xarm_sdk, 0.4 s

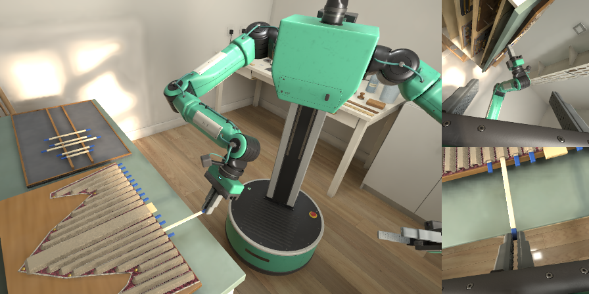R 674 -123 53, 44 -23 -87, -46 -89 1, 7. L 566 337 127, 26 -96 -8, 57 8 82, 110. Base. Camera 1128 102 628, -75 -33 -57, -46 89 8
right.set_servo_cartesian([673.6, -123.2, 52.7, 179.6, -29.7, -27.2])
right.set_gripper_position(53)
left.set_servo_cartesian([565.9, 336.8, 126.9, 95.7, 34.4, 18.1])
left.set_gripper_position(850)
base.move(0.0, 0.0, 0.0)

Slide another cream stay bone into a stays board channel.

right.set_servo_cartesian([751.7, -162.4, 51.3, 179.8, -29.9, -27.2])
right.set_gripper_position(0)
left.set_servo_cartesian([565.6, 336.9, 126.8, 95.7, 34.4, 18.2])
base.move(0.0, -0.1, 0.0)
